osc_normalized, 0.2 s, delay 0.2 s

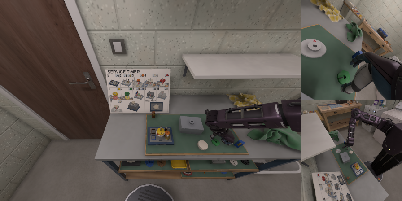R 447 -278 52, 0 -1 -100, 10 -100 0, 59, tips 13 4 104, 20 75 105, 6 75 105, -8 34 56, -18 33 50. Base. Camera 131 17 573, 70 17 -70, 23 -97 0

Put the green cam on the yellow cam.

[-0.003, 0.006, -0.062, 0.000, 0.000, 0.000, -0.44, 0.000, 0.000, 0.000, 0.000, 0.000, 0.000, 0.000, 0.000, 0.000, 0.000, 0.000, 0.000, 0.000, 0.000, 0.000, 0.000, 0.000, 0.000]
